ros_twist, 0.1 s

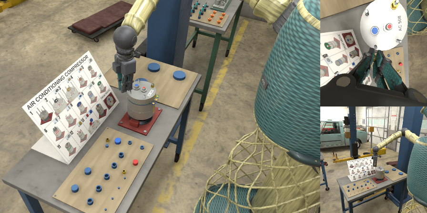R 695 -148 220, 1 1 -100, -61 80 0, 8. Camera 567 762 991, -2 -72 -69, -100 -4 7

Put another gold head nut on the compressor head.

twist: {linear: {x: -0.055, y: -0.048, z: -0.013}, angular: {x: 0.00, y: 0.00, z: 0.00}}
gripper: {position: 0.000}
